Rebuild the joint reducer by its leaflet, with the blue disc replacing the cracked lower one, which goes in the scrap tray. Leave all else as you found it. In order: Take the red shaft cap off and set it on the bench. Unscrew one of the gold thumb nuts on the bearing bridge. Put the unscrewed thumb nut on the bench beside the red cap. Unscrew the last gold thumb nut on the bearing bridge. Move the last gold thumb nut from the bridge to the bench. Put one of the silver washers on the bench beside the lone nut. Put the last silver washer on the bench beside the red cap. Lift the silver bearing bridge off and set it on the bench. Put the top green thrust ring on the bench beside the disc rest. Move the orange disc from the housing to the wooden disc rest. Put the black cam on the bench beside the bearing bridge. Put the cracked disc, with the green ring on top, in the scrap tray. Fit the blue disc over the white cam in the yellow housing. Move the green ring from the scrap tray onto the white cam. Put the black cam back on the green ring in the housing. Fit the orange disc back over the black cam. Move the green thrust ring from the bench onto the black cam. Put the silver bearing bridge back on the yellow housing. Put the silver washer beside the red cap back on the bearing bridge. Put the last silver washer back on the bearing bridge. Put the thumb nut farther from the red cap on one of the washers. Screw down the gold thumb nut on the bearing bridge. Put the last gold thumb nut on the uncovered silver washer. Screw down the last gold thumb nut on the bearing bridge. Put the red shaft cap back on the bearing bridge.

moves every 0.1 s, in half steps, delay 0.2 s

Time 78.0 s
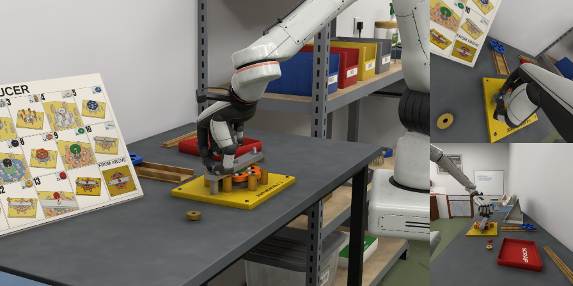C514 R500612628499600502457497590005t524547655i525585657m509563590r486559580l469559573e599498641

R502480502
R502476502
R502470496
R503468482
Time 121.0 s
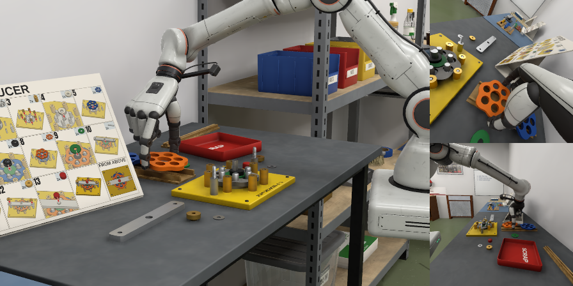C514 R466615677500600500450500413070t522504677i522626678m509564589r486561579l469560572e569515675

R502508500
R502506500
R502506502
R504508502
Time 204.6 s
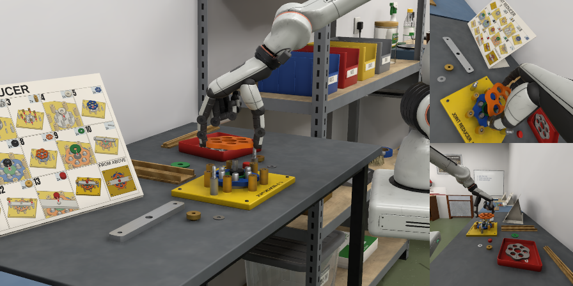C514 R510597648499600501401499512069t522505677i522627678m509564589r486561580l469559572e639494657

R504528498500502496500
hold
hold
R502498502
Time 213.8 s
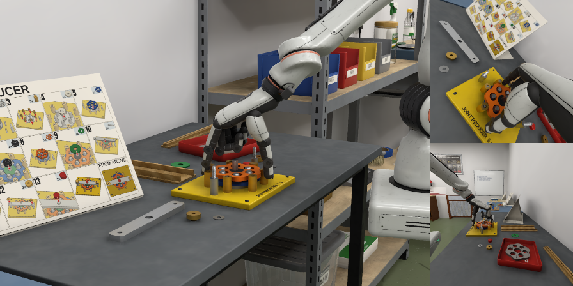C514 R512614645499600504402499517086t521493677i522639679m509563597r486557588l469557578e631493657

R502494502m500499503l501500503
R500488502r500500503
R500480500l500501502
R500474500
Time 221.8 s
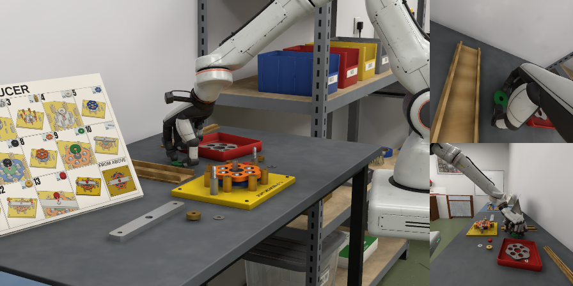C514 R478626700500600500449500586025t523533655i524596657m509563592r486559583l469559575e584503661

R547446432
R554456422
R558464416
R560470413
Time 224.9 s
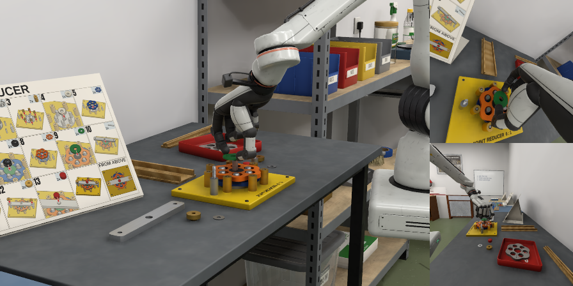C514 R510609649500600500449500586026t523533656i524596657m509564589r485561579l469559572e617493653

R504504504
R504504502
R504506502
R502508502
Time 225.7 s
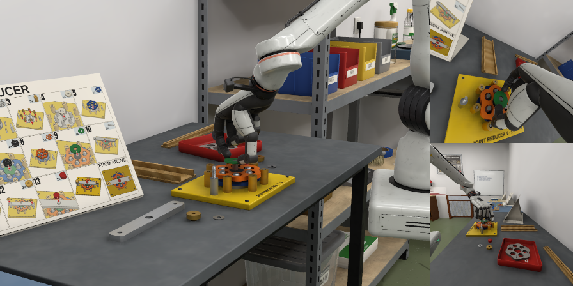C514 R511612649500600500449500586026t523533656i524596657m509564589r485561579l469559572e616493652

R502510502
R500510502
R500508502
R502508502
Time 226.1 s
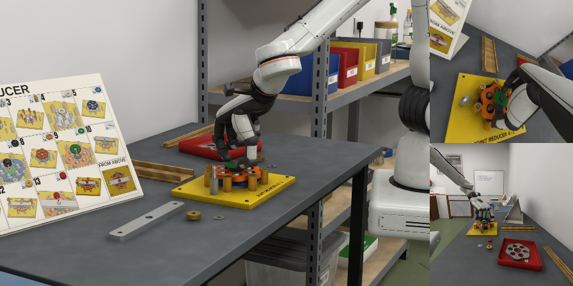C514 R511614649500600500449500586026t523533656i524596656m509564589r485561579l469559572e615493652

R502510502
R500508502
hold
R502498502
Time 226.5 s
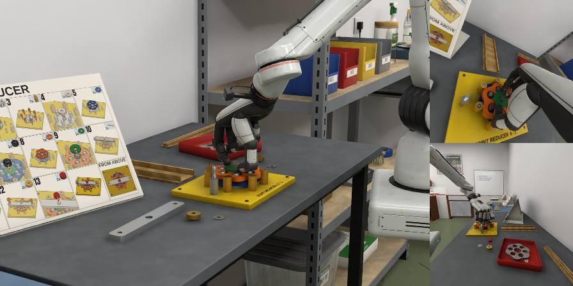C514 R511616649500600500449500586026t523532656i524595656m509564589r485561579l469559572e614493651

hold
hold
hold
hold
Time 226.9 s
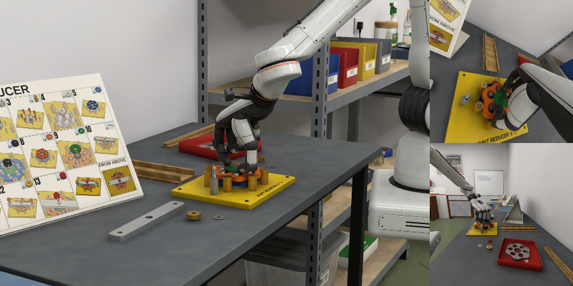C514 R511616649500600500449500586026t523532656i524595656m509564589r485561579l469559572e614493651

hold
Rt501506498i501495498l500501500
R500496502t500501500i500499500l500500501
Rt500499500i500501500l500499500
Rt500498500i500502500l501500500
Rt500497500i500503500l501500500
Rt499497501i499505501m500499505r500499502l501499502
R502496500t500499500m500499508r501497509l501497508
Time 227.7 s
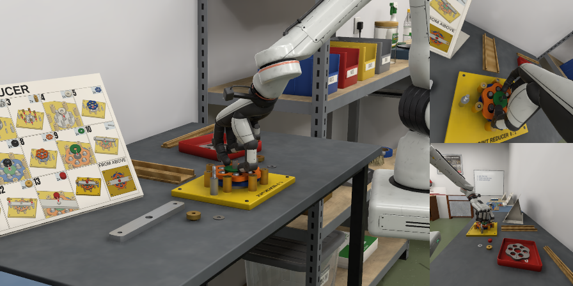C514 R511616649500600500449500586027t523531656i524596656m509564589r485561579l468559572e614493651

R502480500t500501500m500500508r500499507l501498505
R500460500t500502499m500500508r500499503l502497505
R496450494t500502499m500499507r500500503l501498504
R489452487500496498500m500499506
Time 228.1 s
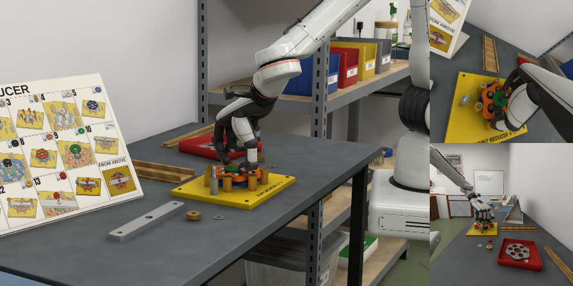C514 R511614649499600500449500586031t523529656i524601657m509563597r486559587l469556578e615493652

R476470468500490498500r500500503
R460488451500486500500r500500503l501501502
R449500436500482500500r500500503
R440500426500480500500r500499502l500501502
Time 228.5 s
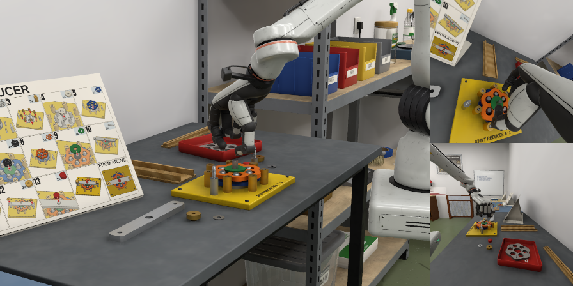C514 R508605646500600500446500584029t523531655i524601657m509562605r486558590l470554582e617493652

R438504420500478500500r500499502
R438508422498478502500
R440512422498478502500
R440516424498478502500
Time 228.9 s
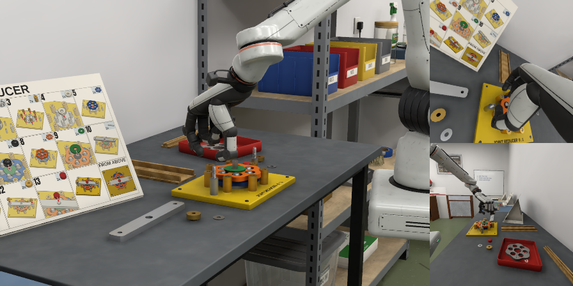C514 R496605630501600501434500575029t523531655i524601657m509562605r486557593l470555584e605495646

R440518426496478502500
R440518426496478502500
R442516426496478502500
R445518428498480502500
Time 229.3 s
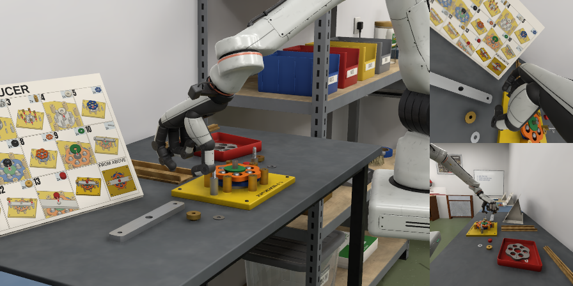C514 R482609613501600501423500564029t523531655i524601657m509562605r486557594l470556585e593500639

R454516441498484502500
R467518454496486502500
R482524475496492504500
R493530492
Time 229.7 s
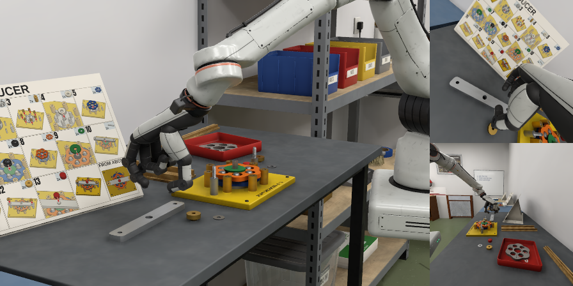C514 R470613598502600501415501552029t523531655i524601657m509562605r486557594l470556585e583507631

R500520500
hold
hold
R502498504500500500500
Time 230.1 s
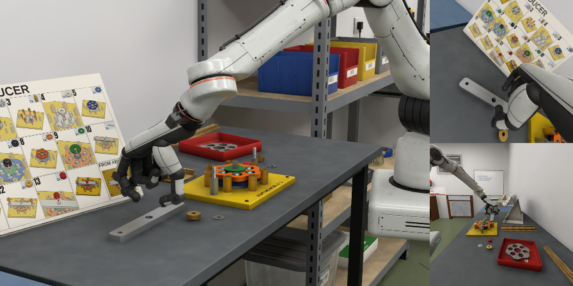C514 R467619594500600500413500549029t523531655i524601657m509562605r486557594l470556585e580510629

hold
R502498502
hold
hold
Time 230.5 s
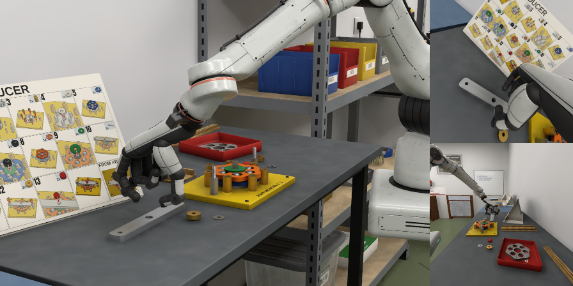C514 R467619595500600500413500549029t523531655i524601657m509562605r486557594l470556585e580510629

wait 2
R500512498t501503499i500498499
R500526494500498500500t501501501i500499500
R500534494t500503500i500497499m500500498r500500498l501500498
R500532496t500503500m499500500r500499500l501500500
R502528498t500501499i500497499m500500499r500500499
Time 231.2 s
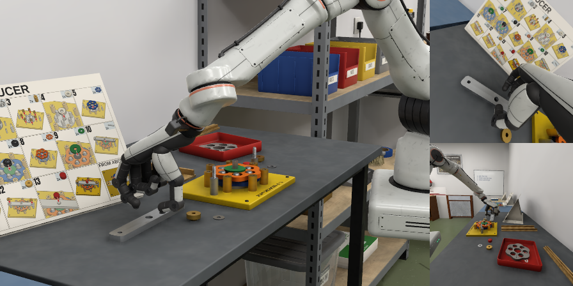C514 R467623594500600500412500548027t523533656i523600657m509562605r486557594l470556584e579511628

R502520500498498502500t501501499i500499500m500500501r500500501l500500501
R502508502
R502502504500500500500t500501500
Ri500501501
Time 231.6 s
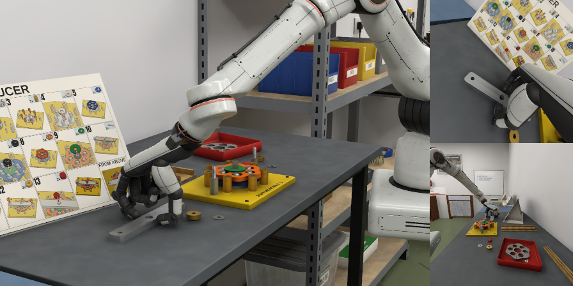C514 R467628593500600500412500547023t524535655i524597655m509562605r486557593l470555584e577513627

hold
Rt500503500i500499501
Rt500505500i500496501
Rt500501500
Rt500499500i500496501
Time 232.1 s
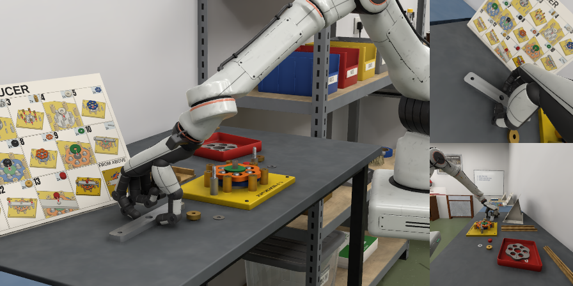C514 R466628593500600500412500548021t524537655i524596656m509562605r486557594l470555585e576513627

Ri500496501
Ri500496501
Ri500499501
Rt501505499i501497499m500500499r500500499l500500499
Rt501509497i501494497m500500496r500500496l501500496
Rt501512496i501491496m500500495
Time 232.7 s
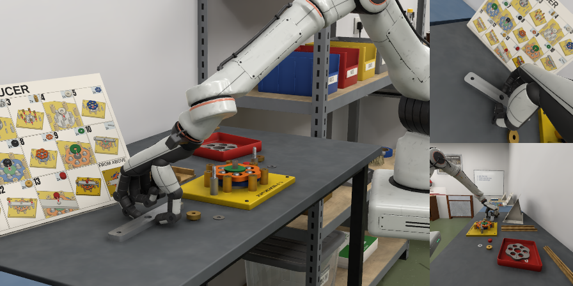C514 R466628593500600500412500548018t524537655i525591656m509562605r486557594l470555584e576513627

Rt501510497m500500495r500500496l501501496
Rt501510497i502491497m500500495r500500496l501501496
Rm500500496r500500496
Rm500500496r500501496l500501497
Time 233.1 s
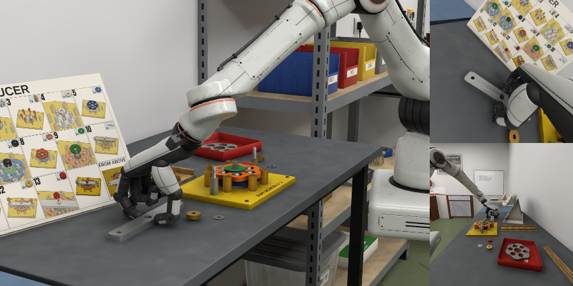C514 R466628593500600500412500548015t524540654i525590655m509562599r486557589l470556580e576513627

Rm500500496r500501496l500501497
R504496500m500500496r499501496l500501497
R504480502m500501496r499501497l500501497
R506460506
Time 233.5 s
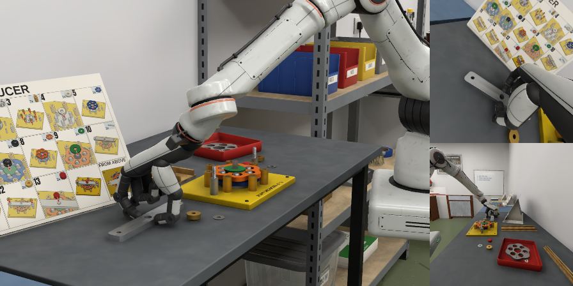C514 R467628593500600500412500548014t524540654i525590655m509562593r486558583l470558575e576513627

R516442521i501490496m500502498r500502498l500501498
R529434536
R540432549
R546432559r499502499
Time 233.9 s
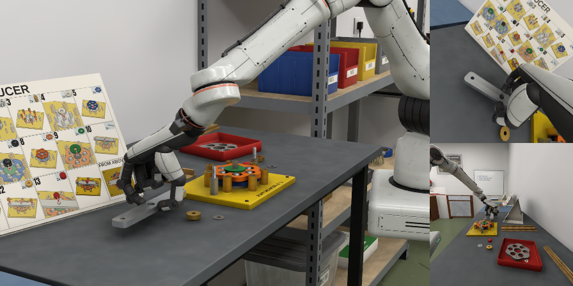C514 R469620596500600500412500548015t524540654i525590656m509564590r486559580l469559572e580510629

R551440566
R553452570
R560468576
R562480578502502498500
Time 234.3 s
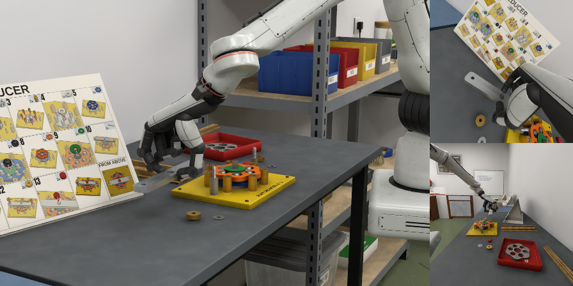C514 R479607609499600500412500548015t524540654i525590656m509564589r485561579l469559572e593500639

R562488578
R562490580
R564492582
R562492578502502500500
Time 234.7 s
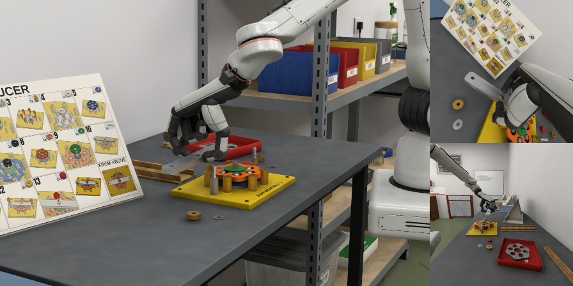C514 R492604625499600500412500548015t524540654i525590656m509564589r485561579l469559572e608494648

R560492578
R558494574
R546498559
R535504544
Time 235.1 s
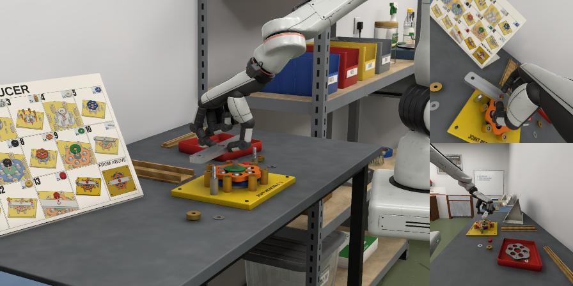C514 R505602642499600500413499548015t524540654i525590656m509564589r485561579l469559572e625493655

R520516525
R507526512
R500520504
R500506500502500500500
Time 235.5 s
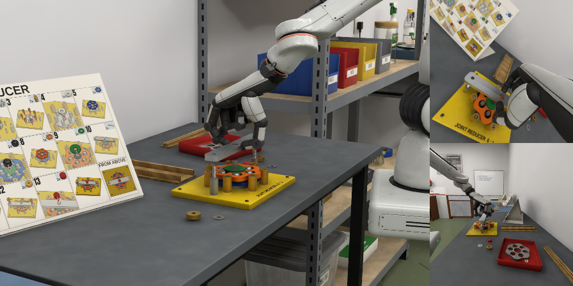C514 R512605650499600500413499549015t524540654i525590656m509564589r485561579l469559572e634493657

R502496500
hold
hold
hold
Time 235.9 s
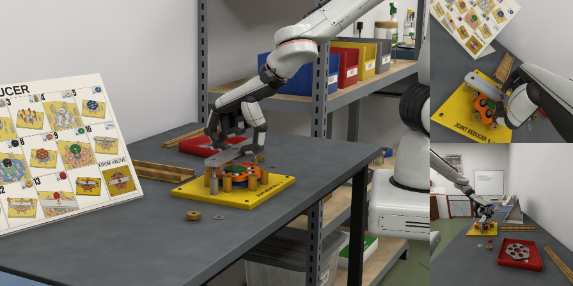C514 R512607650499600501413499549015t524540654i525590656m509564589r485561579l469559572e632493657

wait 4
R500496500496498502500
R502494500494498504500
hold
hold
hold
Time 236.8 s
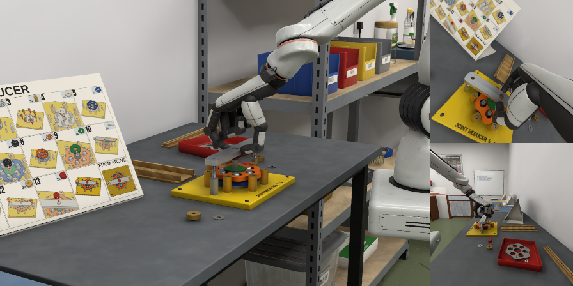C514 R512607650498600499412499548015t524540654i525590656m509564589r485561579l469559572e633493657

hold
R500498500
hold
hold
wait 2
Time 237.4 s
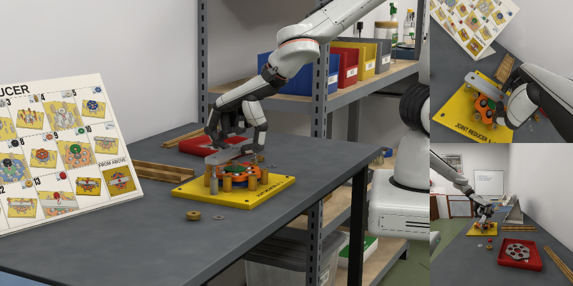C514 R512606650498600499412498548015t524540654i525590656m509564589r485561579l469559572e634493657

R500502502498498500500
R500504502498498498500
R502504502498500498500
R500502500498500500500
R500506500
R500508502
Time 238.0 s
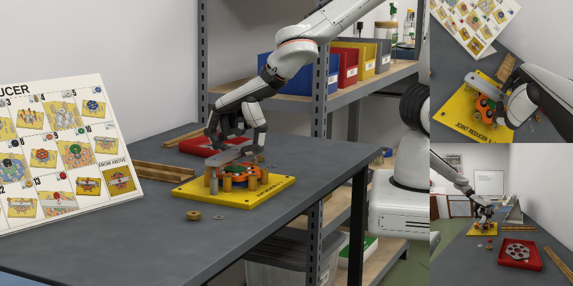C514 R512607650499600498412500547015t524540654i525590656m509564589r485561579l469559572e633493657

R502508502
R502508502
R502508502
R502508502
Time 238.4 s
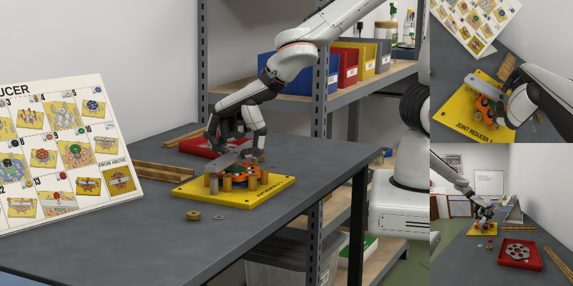C514 R512609650498600497412500547015t524540654i525590656m509564589r485561579l469559572e632493657

R502508502
R502510502
R500496502
hold
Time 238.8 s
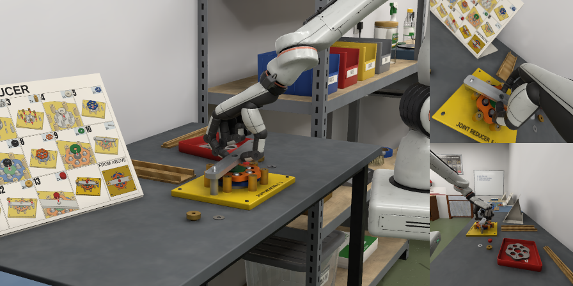C514 R512611650498600497412500547015t524540654i525590656m509564589r485561579l469559572e631493657

R502496502
hold
hold
hold
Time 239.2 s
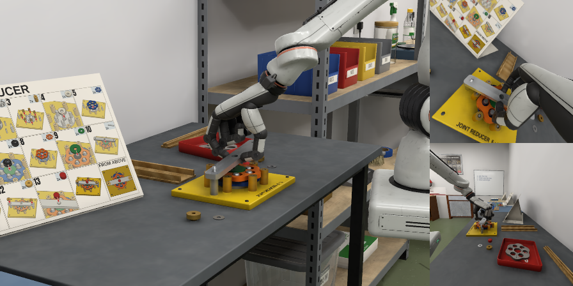C514 R512611650498600498412500547015t524540654i525590656m509564589r485561579l469559572e631493657

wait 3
R500500502
R500506502
R502508502
R502498502
Rt500509497
hold
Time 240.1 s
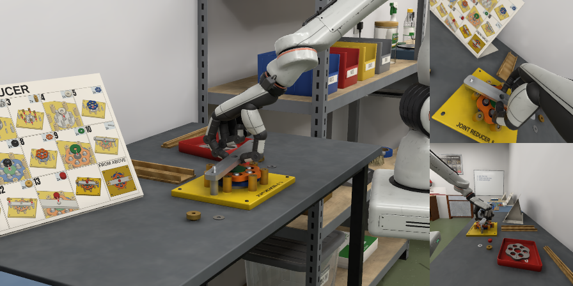C514 R511612650498600498412500547015t524540654i525590656m509564589r485561579l469559572e630493656

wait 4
R502498500
hold
R500500502
R500504502
R500508502
R500498502
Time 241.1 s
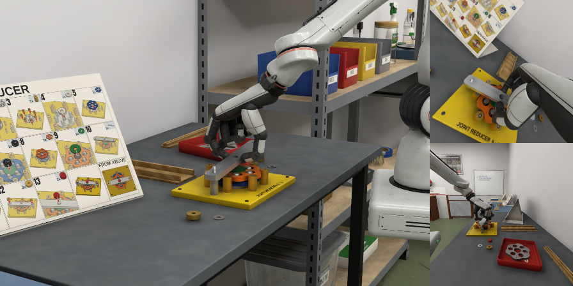C514 R512612650498600498412500547016t524540654i525590656m509564589r485561579l469559572e630493657

hold
R500490500
hold
hold
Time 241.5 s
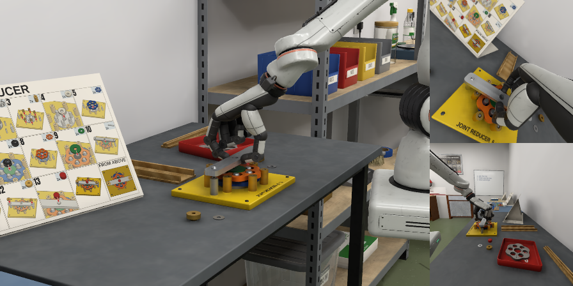C514 R512612650498600497412500547016t524540654i525589656m509564589r485561579l469559572e630493657

hold
R500488500
R500478500
R500474500
R500476500
